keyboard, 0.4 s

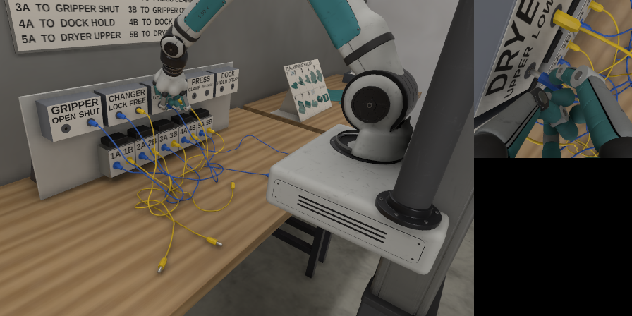R -199 360 1071, -17 88 45, 37 48 -80, 29, tips 0 29 99, 9 -7 145, 16 22 108, -10 7 146, 15 4 119. Base. Camera 593, 4 45 89, 100 -9 0

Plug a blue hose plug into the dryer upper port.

> a4 w3 x4
